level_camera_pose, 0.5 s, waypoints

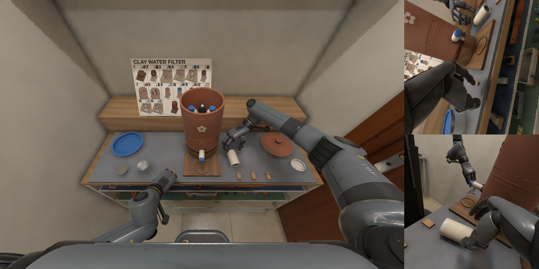R 166 600 405, -9 93 -36, -97 -16 -18, 59, tips 16 9 124, 27 85 125, 6 85 125, -13 40 66. L -165 623 238, -30 89 34, -58 11 -81, 20, tips 17 -21 124, 26 -72 125, 6 -44 74, -13 -40 66. Base. Head 0 50. Camera 686, 0 77 64, 100 0 0
R542650351491593464403484482059t500500500i500500500m500500500r500500500 L459656310470589534442511419020t500500500i500500500m500500500r500500500 B500500500 E500500

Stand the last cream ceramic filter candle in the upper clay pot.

R541661351491593464403484482059i500499500 Lt500501500i500499500r500499499 E501500
